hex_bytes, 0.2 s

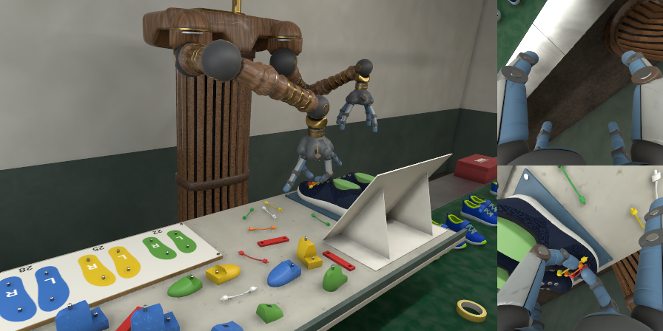R 266 452 1271, 8 99 15, -63 -6 77, 13, tips 0 -17 163, 144 0 160, 0 16 163, -145 0 158. L 560 337 1800, 0 100 0, -79 0 -62, 195, tips 0 110 179, 110 0 179, 0 -110 179, -110 0 179. Base. Camera 557, 1 31 95, 100 -4 0

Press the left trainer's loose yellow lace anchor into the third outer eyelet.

8098198337477958B1EE5800800800800800800800800800800800800800800800800800800000800800800800800800800800800800800800800800800
